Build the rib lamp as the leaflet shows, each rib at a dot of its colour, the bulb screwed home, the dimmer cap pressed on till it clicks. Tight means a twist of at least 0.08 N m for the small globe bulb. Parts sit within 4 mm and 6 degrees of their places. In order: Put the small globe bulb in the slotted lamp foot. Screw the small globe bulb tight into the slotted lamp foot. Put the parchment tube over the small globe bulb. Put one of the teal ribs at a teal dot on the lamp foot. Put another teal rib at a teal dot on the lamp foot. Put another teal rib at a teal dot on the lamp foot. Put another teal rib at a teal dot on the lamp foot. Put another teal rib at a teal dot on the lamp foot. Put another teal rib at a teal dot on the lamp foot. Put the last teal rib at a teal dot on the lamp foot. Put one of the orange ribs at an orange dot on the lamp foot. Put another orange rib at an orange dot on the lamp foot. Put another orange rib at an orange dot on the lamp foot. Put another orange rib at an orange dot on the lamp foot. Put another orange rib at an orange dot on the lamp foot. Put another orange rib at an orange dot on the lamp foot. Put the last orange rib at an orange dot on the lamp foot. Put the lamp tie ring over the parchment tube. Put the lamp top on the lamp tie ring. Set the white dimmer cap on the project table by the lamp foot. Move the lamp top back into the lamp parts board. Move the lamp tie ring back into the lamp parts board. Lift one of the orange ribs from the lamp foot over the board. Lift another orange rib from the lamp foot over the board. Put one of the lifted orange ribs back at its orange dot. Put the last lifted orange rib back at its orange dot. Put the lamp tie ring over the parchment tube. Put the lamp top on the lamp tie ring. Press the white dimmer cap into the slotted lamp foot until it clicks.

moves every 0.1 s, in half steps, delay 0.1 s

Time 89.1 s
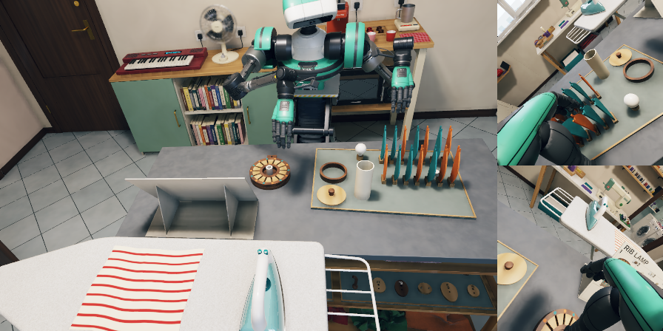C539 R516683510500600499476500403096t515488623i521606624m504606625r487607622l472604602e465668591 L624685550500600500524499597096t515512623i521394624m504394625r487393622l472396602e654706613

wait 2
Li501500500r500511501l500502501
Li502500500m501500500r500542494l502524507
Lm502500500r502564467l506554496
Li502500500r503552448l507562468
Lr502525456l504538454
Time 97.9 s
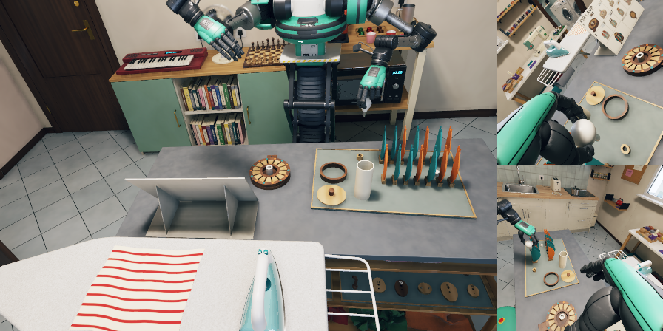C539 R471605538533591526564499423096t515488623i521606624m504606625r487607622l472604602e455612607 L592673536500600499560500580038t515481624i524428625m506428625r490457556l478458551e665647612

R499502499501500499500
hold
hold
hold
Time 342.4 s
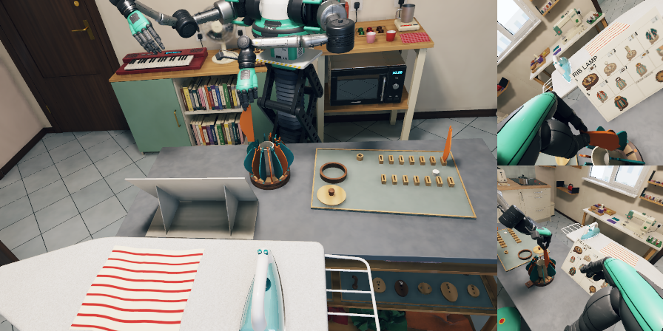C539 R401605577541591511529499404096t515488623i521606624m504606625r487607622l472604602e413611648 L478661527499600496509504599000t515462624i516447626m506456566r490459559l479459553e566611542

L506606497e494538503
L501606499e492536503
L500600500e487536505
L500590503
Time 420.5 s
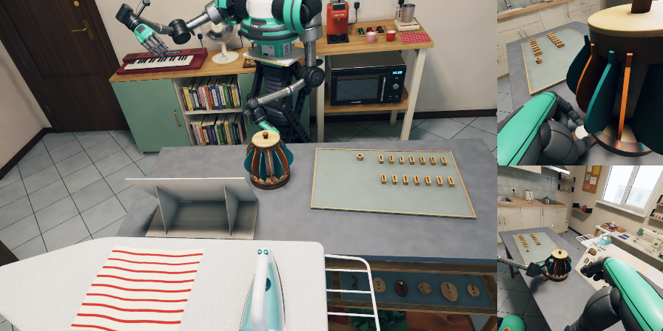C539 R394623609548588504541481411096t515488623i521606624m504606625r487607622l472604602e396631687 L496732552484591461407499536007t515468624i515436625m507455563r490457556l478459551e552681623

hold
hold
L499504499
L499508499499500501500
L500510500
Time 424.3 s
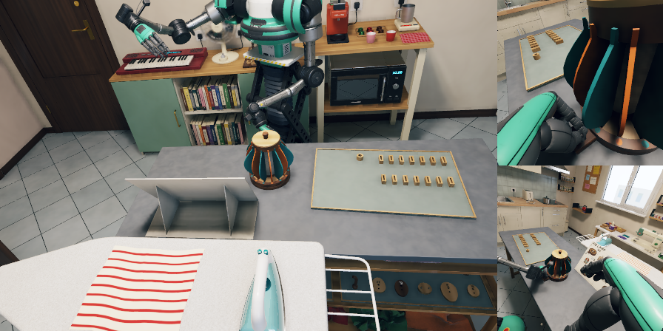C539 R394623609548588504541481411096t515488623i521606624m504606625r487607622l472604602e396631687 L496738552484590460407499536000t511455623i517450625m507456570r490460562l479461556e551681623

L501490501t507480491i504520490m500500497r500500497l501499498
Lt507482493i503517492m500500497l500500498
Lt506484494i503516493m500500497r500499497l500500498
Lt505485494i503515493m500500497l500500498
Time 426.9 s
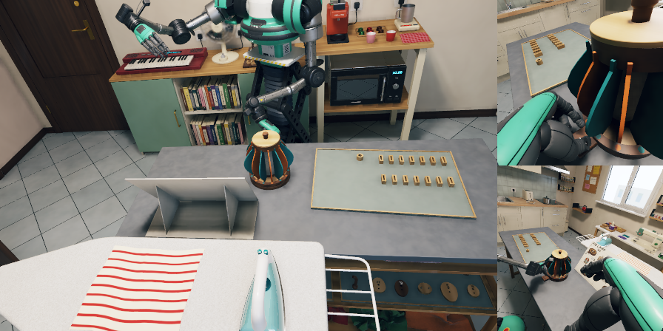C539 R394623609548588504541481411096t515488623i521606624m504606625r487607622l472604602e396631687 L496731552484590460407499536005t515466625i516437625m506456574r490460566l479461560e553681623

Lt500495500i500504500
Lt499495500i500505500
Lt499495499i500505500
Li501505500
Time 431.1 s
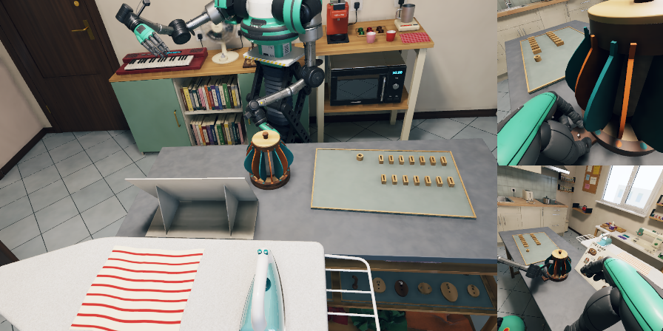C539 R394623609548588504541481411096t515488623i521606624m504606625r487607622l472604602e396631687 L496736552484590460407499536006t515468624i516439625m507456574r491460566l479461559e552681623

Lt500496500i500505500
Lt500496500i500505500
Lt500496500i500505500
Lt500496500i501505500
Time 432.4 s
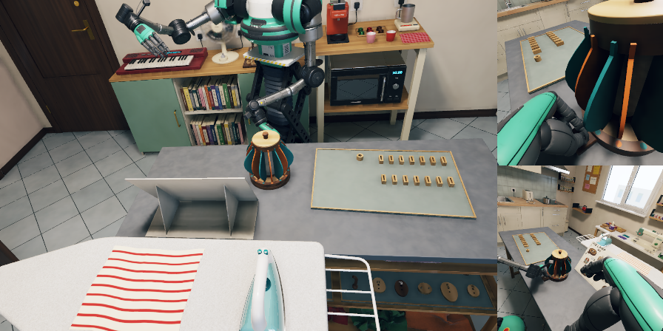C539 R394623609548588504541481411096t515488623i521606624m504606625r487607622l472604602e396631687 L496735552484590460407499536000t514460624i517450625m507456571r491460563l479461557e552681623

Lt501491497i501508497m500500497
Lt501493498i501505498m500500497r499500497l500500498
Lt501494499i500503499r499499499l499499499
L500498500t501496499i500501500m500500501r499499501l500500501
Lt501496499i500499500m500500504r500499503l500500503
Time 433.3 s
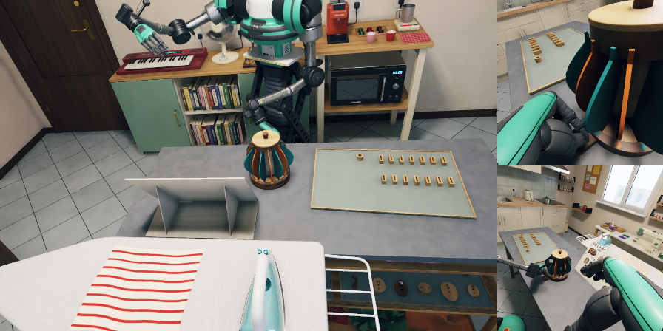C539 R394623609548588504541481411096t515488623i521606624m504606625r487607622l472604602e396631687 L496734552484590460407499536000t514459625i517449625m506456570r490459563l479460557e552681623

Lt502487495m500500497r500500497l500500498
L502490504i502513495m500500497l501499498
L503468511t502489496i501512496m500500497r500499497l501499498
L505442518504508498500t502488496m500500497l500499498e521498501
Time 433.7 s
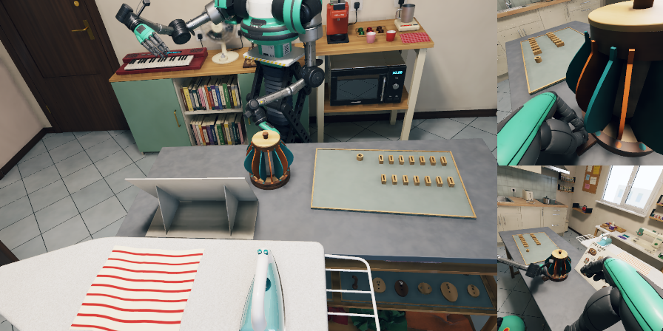C539 R394623609548588504541481411096t515488623i521606624m504606625r487607622l472604602e396631687 L496734552484590460407499536000t514458624i518449626m506456567r490459560l479460554e552681623

L505420524513524493500r500499498l500499498e534496493
L506404525518538487500t501498500i499501500m500499500r500499500l500500499e538496481
L506392520522548482500t501498500i499499500m500500504r500501503l501501503e532494472
L503388508521552481500m500501507r500501505l501502505e512496476
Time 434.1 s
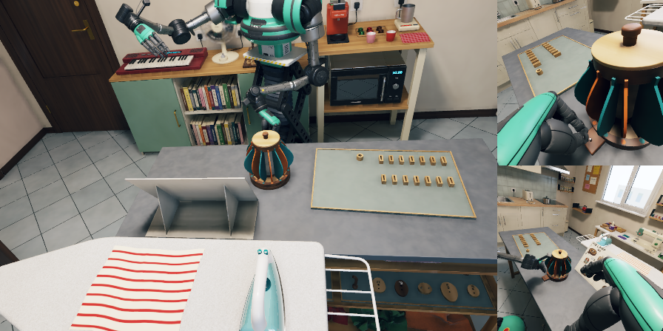C539 R394623609548588504541481411096t515488623i521606624m504606625r487607622l472604602e396631687 L497716557483594472415500552000t514461625i517450625m506456565r490458558l478459552e560680621

L498384490518554481500t501495499i500501500m500501507r500501505l500501505e491498478
L497386475514554483500t501497499i500499500r500501504l500501504e478500468
L493386466511554483500t501495499i500501500m500500503r500501503e472496451
L492396454510554484500t502487496i502512496m500500498r500500499l500500499e462494444
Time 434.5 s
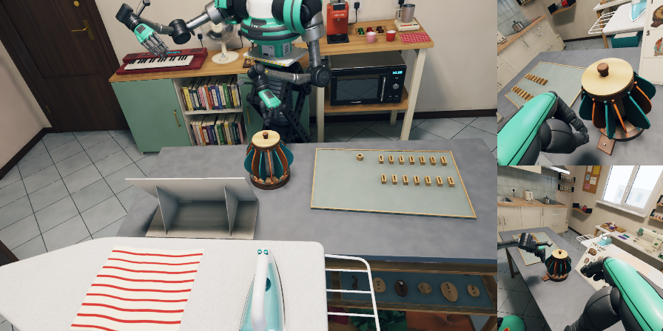C539 R394623609548588504541481411096t515488623i521606624m504606625r487607622l472604602e396631687 L497693555487599490441500580000t514460625i516448626m506457572r490460564l479461558e557680614

L490414432507552484500t502486495i502514495m500500497r500500497l501500497e463486432
L488442411504548484500t502490496i502511496
L486472396501542487500t502494498i501505498m500500497r500500497l501499498
L486494396501534490500t502498499i500499500m500500499r500499500l500499500
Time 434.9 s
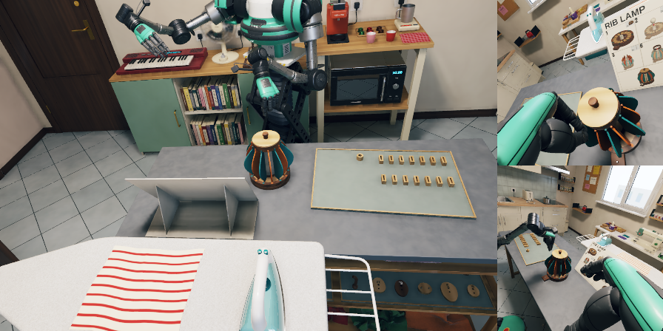C539 R394623609548588504541481411096t515488623i521606624m504606625r487607622l472604602e396631687 L495677541496600499472500596000t513460625i517451625m506457570r490460562l479461556e551676599

L486502410501528493500m500500502r500499502l500500502
L491502437498520496500m500500504r500500503
L496502469t501496499m500500504r500500503l500501503
hold
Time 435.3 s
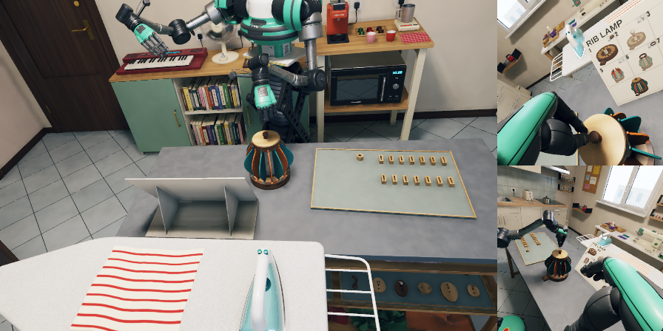C539 R394623609548588504541481411096t515488623i521606624m504606625r487607622l472604602e396631687 L493677524500600500490500600000t514461625i517450625m506457572r490459563l479461557e549672592

Lm500500502r500500502
hold
hold
L500500500
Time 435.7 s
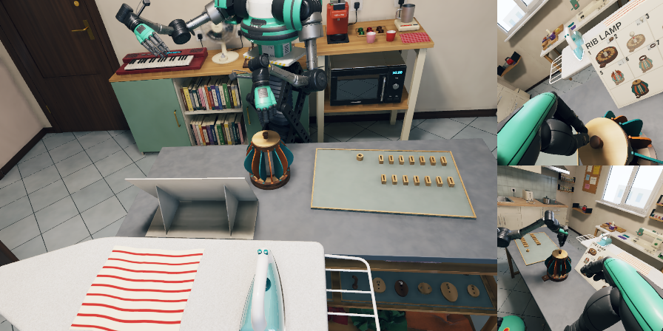C539 R394623609548588504541481411096t515488623i521606624m504606625r487607622l472604602e396631687 L493677524500600500490500599000t514461625i517450625m506457574r490460566l479461559e550673592

Lt501500500i499494501m500500502
Lt501514502i498477504m499500516
Lt500531502i501460503m498482538
Lt501540500i504453499m500449547
Lt501534497i506469497m499444534
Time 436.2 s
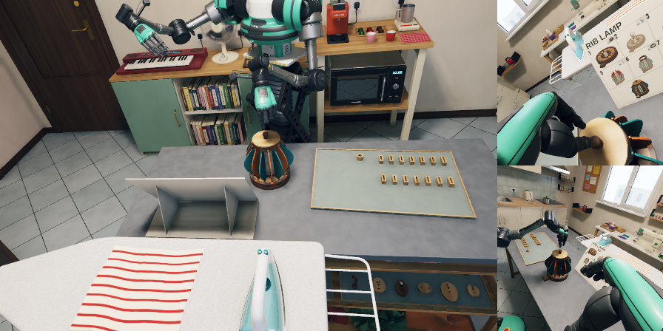C539 R394623609548588504541481411096t515488623i521606624m504606625r487607622l472604602e396631687 L493677524500600499490500599030t514481628i516422629m505450602r490460566l479461559e550673592

Lt501524495i506481496m502459512
Li504488497m501481500
Lt500507498m501490499
hold
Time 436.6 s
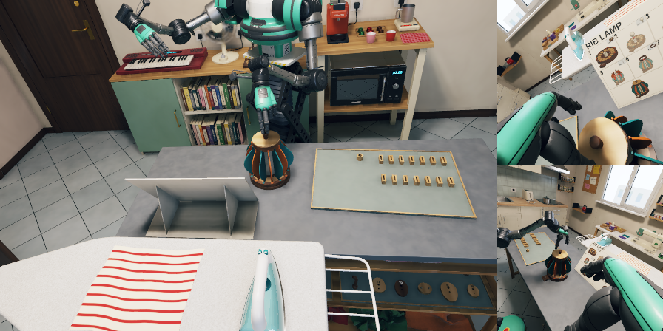C539 R394623609548588504541481411096t515488623i521606624m504606625r487607622l472604602e396631687 L493677524500600500490500599096t515511623i523396625m506398625r490460566l479461559e550673592

hold
L500508503t500493502i500507501m500505500
L500516503t500490501i500510501m500508500
L502520504t500491501i500512500m500513500
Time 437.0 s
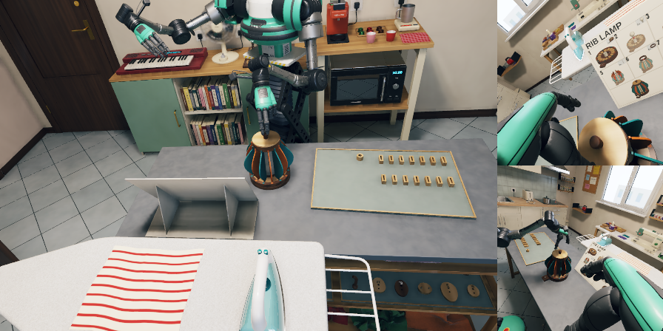C539 R394623609548588504541481411096t515488623i521606624m504606625r487607622l472604602e396631687 L493678525500600500490500599096t515509624i523398625m506397625r490460566l479461559e550673593

L502518504t500492500i500506500m500512500
L502518504501500501500t500490500i500508500m500512500
L502520504t500487500i500508500m500511500
L502522504t500487500i500512500m500512500
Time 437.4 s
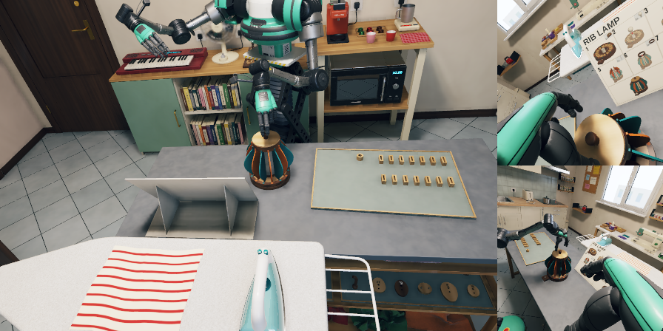C539 R394623609548588504541481411096t515488623i521606624m504606625r487607622l472604602e396631687 L493682525500600500490500599075t515499624i523408625m506410625r490460566l479461559e551674595

L500526506501500499500t500498500i500501500m500501500
L500534503t500494500i500504500m500503500r500500499l500500499
L501538501t500497500i500504500m500504500r499500500l500500501
L500528500m500505500
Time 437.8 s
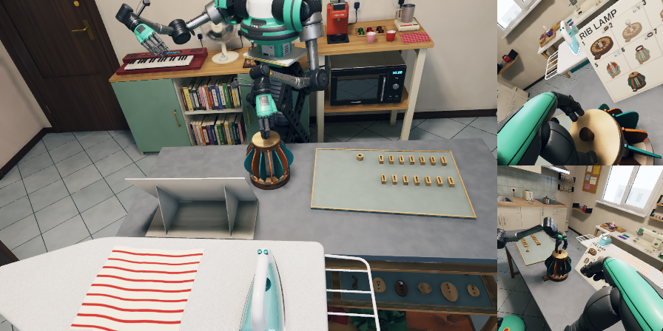C539 R394623609548588504541481411096t515488623i521606624m504606625r487607622l472604602e396631687 L493687526500600501490499599058t515490624i523415625m506417625r490460566l479461559e552675597

Lt500496500i500505500m500505500r500500501
L500500500t500496500i500505500
Lt500496500i500505500m500505500
Lt500496500i500505500m500505500
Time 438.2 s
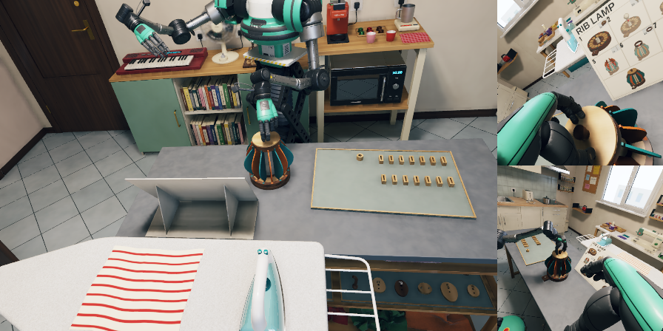C539 R394623609548588504541481411096t515488623i521606624m504606625r487607622l472604602e396631687 L493691526500600501490499599046t515484624i523423625m506424625r490460566l479461560e553675598

Lt500496500i500505500m500505500
Lt500496500i500505500m500505500
Lt500496500i500505500m501505500
Lt500496500i500505500m501505500
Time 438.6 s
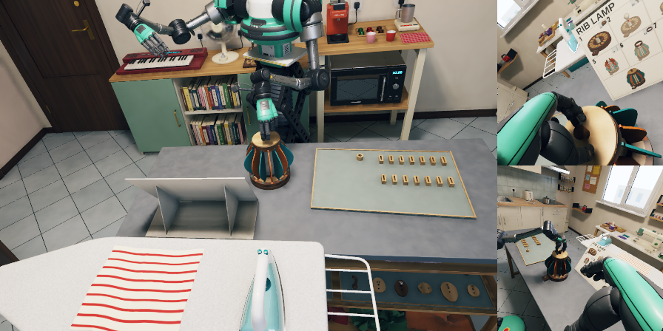C539 R394623609548588504541481411096t515488623i521606624m504606625r487607622l472604602e396631687 L493691526500600501490499599034t515479624i523430625m506431625r490460566l479461560e553675598

Lt500496500i500505500m500505500
Lt500496500i500505500m500505500
Lt500496500i500505500m500505500
Lt500496500i500505500m500505500
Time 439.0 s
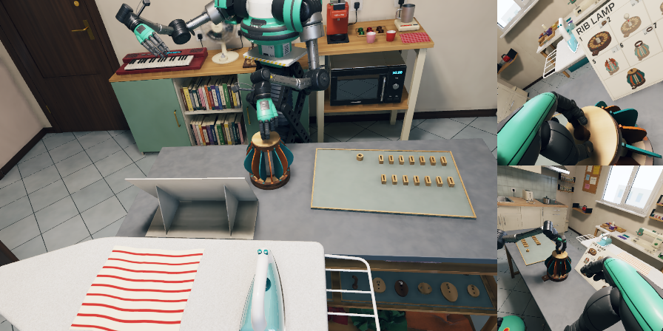C539 R394623609548588504541481411096t515488623i521606624m504606625r487607622l472604602e396631687 L493691526500600501490499599023t515474624i523436625m506437625r490460566l479461560e553675598

Lt500495500i500505500m500505500
Lt499500500i500505500m500501500
Li500505500m500500499
Lt500496499i500501500m500503499
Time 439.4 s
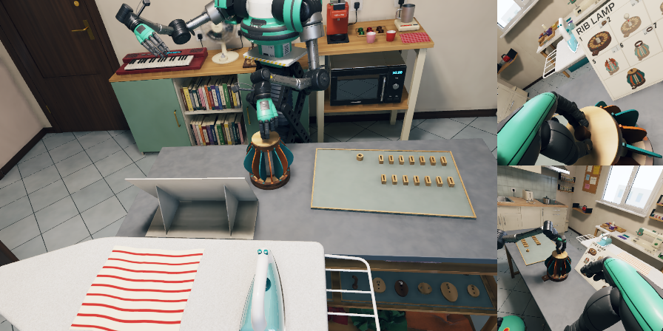C539 R394623609548588504541481411096t515488623i521606624m504606625r487607622l472604602e396631687 L493691526500600501490499599017t515472625i524441626m507440626r490460566l479461560e553675598

Lt501490498i500501499m500505498r500500498l500499498
Lt501489498r500500497l501500497
Li499502499l501500497
L500496500i499504499m499506498r500500497l501499497
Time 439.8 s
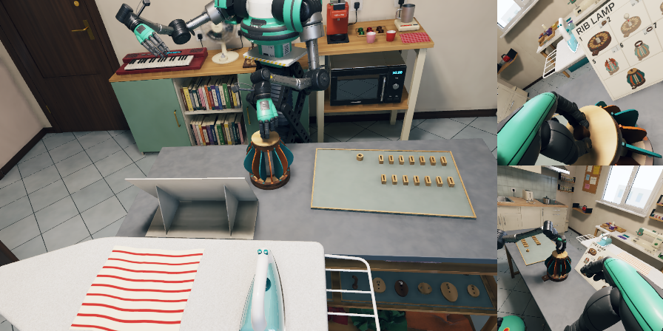C539 R394623609548588504541481411096t515488623i521606624m504606625r487607622l472604602e396631687 L493691526500600501490499599013t516469624i524442625m507440625r490460564l479461558e553675598

L500484500r500500497l501500497
L500466500499500501500l500500498e500494486
L503446500r500500497l500500498
L511434503499498499500t500492498m500506498l500500498
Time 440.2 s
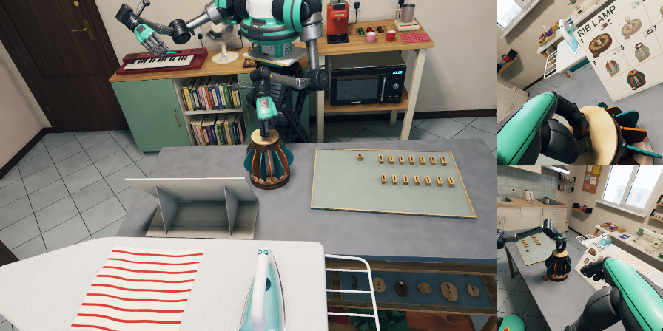C539 R394623609548588504541481411096t515488623i521606624m504606625r487607622l472604602e396631687 L493688526500600500490500599012t516469624i523443625m506441625r490460561l479461555e553675597

L543446507500490500500t500490497i499504498m500506497r500499497l500499498
L578472514500484500500m500507497l500499498
L604494519500480500500r499499498
L612502518501478499500r499499498l500499499
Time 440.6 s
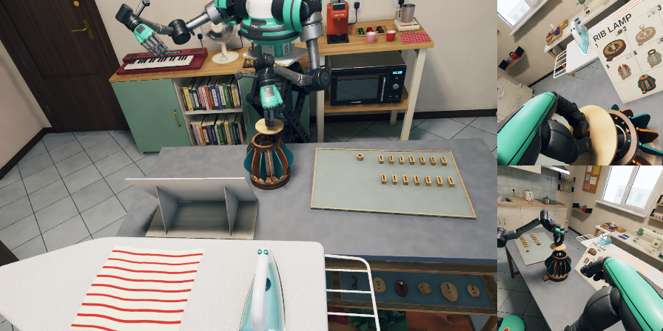C539 R394623609548588504541481411096t515488623i521606624m504606625r487607622l472604602e396631687 L504678528499600499482500598011t516468624i523443625m506441625r491459558l479460552e559675598

L612504518501476499500
L612504518501476499500
L611506520501476499500
L611506520501476499500
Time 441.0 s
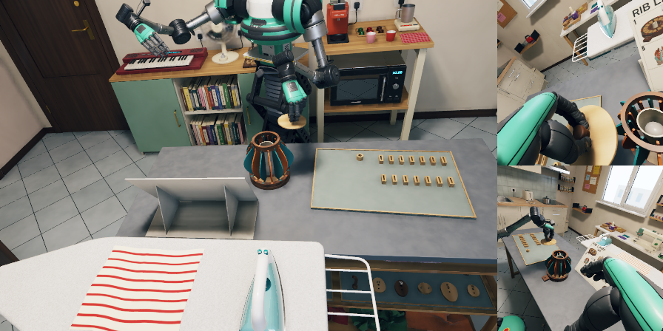C539 R394623609548588504541481411096t515488623i521606624m504606625r487607622l472604602e396631687 L527678532500600500467500594011t516468624i523443625m506441625r490458556l478459551e570676609

L612508518500476500500e547496558
L611510517500476500500
L605524517501478499500
L595540516500480497500
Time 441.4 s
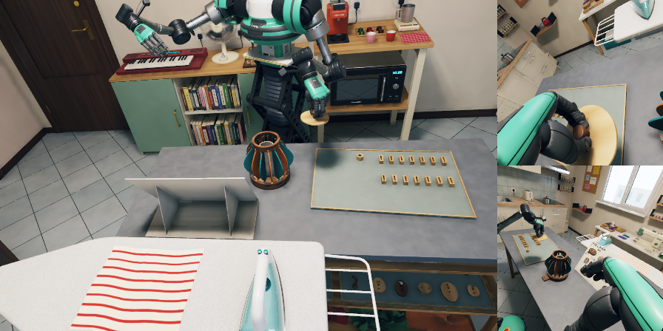C539 R394623609548588504541481411096t515488623i521606624m504606625r487607622l472604602e396631687 L547680536499600500453500588011t516468624i523443625m506441625r490458556l478459551e577675618

L577562512500484497500
L557576510500488500500e514490566
L533588506500492500500e529480547
L517592502e528482535
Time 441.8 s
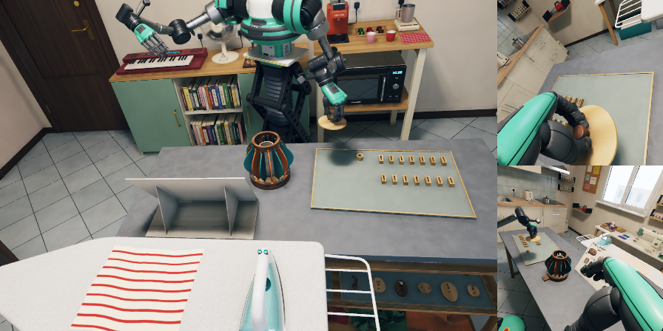C539 R394623609548588504541481411096t515488623i521606624m504606625r487607622l472604602e396631687 L563691539499600500443500582011t516468624i523443625m506441625r490458556l478459551e580674632

L507594501e511490527
L501594501500498500500e505494518
L499592501e509494508
L497592500e513494501
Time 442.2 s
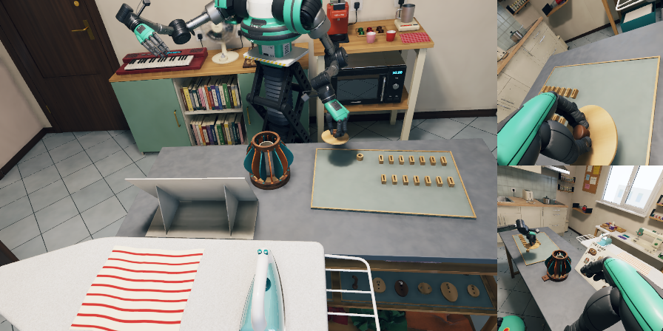C539 R394623609548588504541481411096t515488623i521606624m504606625r487607622l472604602e396631687 L566710539500600500442500581011t516468624i523443625m506441625r490458556l478459551e584672638

L497584500e503498500
L500572500e494502500
L499544501
Li500503499r500499499l500499499
